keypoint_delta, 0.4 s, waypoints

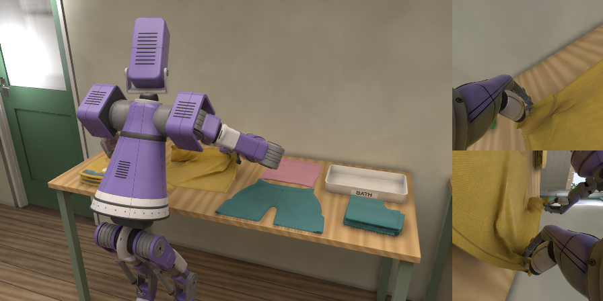R 19 782 1789, 33 58 75, -92 1 39, 1, tips 16 42 123, 21 58 125, 4 58 125, -12 52 122. L -250 771 1866, 0 100 0, -23 0 -97, 0, tips 16 -48 121, 23 -58 126, 3 -53 125, -12 -49 122. Base. Camera 879, -1 39 92, 100 1 0

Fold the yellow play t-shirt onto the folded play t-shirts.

R510502528488526483496526479t501515494i499488495m500493497r500501500 L500500500t505467479i497528486m502512494r500500500
